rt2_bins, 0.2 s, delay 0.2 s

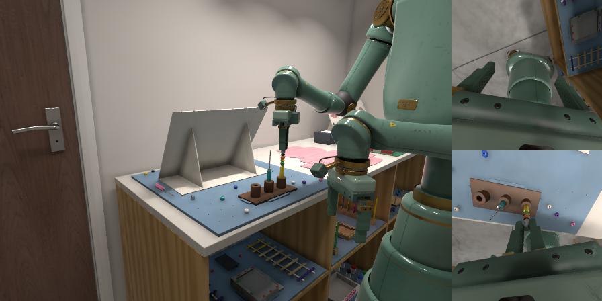R 387 -207 960, -1 -1 -100, -54 -84 1, 12. L 334 99 848, 0 0 -100, 0 -100 0, 110. Base. Camera 657 617 1142, -9 -97 -23, -100 10 0

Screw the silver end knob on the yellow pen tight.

0 128 128 128 128 128 127 191 128 128 128 128 128 128 0 128 128 128
